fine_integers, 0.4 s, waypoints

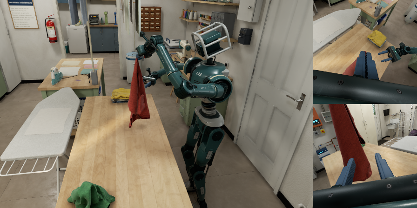R 470 -172 1162, 58 81 -7, 81 -58 0, 45. L 524 45 1450, 39 -72 -57, -88 -48 0, 2. Base. Camera 662 1352 1790, -17 -87 -46, -98 18 2
47041,-17202,116247,-17211,-8839,-15969,4498,52417,4476,144951,20852,-12440,10972,174,0,0,0

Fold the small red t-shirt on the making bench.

47033,-17239,116324,-17188,-8903,-16002,4498,52388,4448,144934,20843,-12443,10975,0,0,-16,-1
